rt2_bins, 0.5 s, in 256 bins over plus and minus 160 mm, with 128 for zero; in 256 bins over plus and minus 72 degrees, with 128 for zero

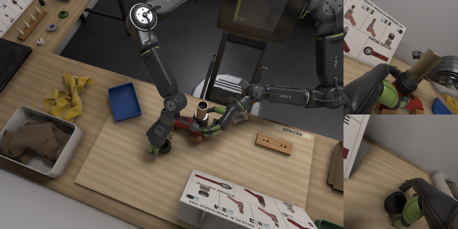R 612 -189 49, 0 0 -100, 94 -34 0, 77, tips 15 1 124, 24 92 125, 6 93 126, -10 39 63, -21 39 56. L 490 -68 130, 25 -90 -34, -96 -27 0, 52, tips 15 -16 125, 24 -82 126, 6 -84 125, -10 -43 56, -22 -42 51. Camera 857 -14 962, -38 -19 -91, -36 93 -4

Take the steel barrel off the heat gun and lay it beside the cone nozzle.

0 129 129 148 128 128 128 50 128 128 128 128 128 128 128 128 128 128 128 129 128 128 131 128 128 128 128 128 128 155 128 128 128 128 128 128 128 128 128 128 128 128 128 128 128
